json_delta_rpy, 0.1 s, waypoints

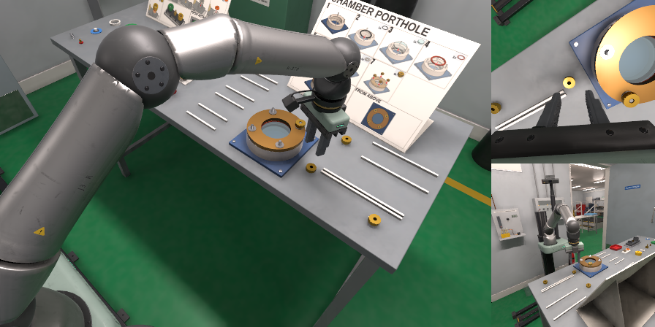R 681 -123 91, 0 0 -100, 42 91 0, 37. Base. Camera 174 -328 621, 50 41 -76, 66 -75 2

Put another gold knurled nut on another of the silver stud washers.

{"arm": {"position": {"x": -4.0, "y": -6.4, "z": -22.9}, "rotation": {"roll": 0.1, "pitch": -0.1, "yaw": 9.6}}, "base": {"forward": 0.2, "left": 0.0, "turn_left": 0.0}}
